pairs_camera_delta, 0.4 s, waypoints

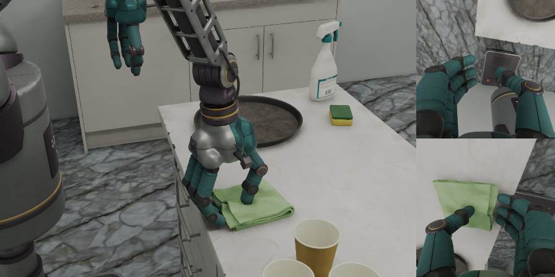R 52 153 1280, 11 86 51, -90 30 -32, 62, tips 0 -46 232, 37 44 234, 0 44 234, -37 44 235. L -245 -244 1697, 3 88 48, 39 43 -81, 52, tips 0 42 232, 37 -39 235, 0 -38 234, -37 -39 235. Camera 783, -3 -88 -48

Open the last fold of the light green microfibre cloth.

R: position x=+2 y=+0 z=+0 rotation rx=-0.4 ry=-0.5 rz=+0.8 grip=-6 thumb thumb_x=+0 thumb_y=+5 thumb_z=+0 index index_x=+0 index_y=-5 index_z=+0 middle middle_x=+0 middle_y=-5 middle_z=+0 ring ring_x=+0 ring_y=-5 ring_z=+0 | L: position x=+0 y=+0 z=+0 rotation rx=+0.0 ry=-0.1 rz=+0.0 grip=-1 thumb thumb_x=+0 thumb_y=+0 thumb_z=+0 index index_x=+0 index_y=+0 index_z=+0 middle middle_x=+0 middle_y=+0 middle_z=+0 ring ring_x=+0 ring_y=+0 ring_z=+0
